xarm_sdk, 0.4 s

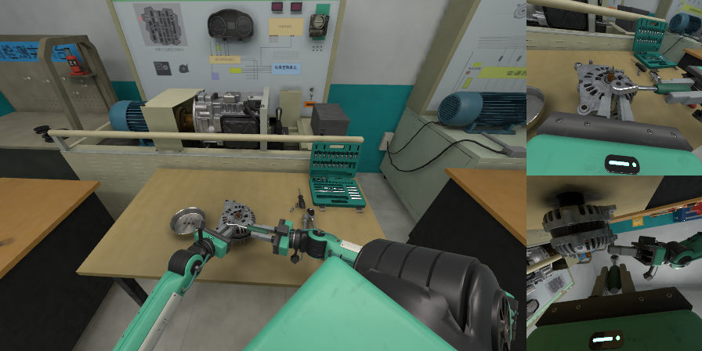R 458 -331 150, 85 53 -5, -53 85 1, 21. L 544 -280 131, 33 -89 -31, -94 -34 0, 12. Camera 117 -62 735, 59 -52 -62, -67 -75 0
right.set_servo_cartesian([458.0, -331.1, 149.9, 173.9, 87.0, -153.9])
right.set_gripper_position(162)
left.set_servo_cartesian([543.8, -279.7, 131.4, -179.1, -72.2, -70.9])
left.set_gripper_position(94)

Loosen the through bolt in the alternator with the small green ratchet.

right.set_servo_cartesian([493.3, -363.7, 151.0, 171.3, 86.7, -127.6])
right.set_gripper_position(0)
left.set_servo_cartesian([544.5, -278.4, 131.0, -180.0, -72.2, -69.9])
left.set_gripper_position(78)
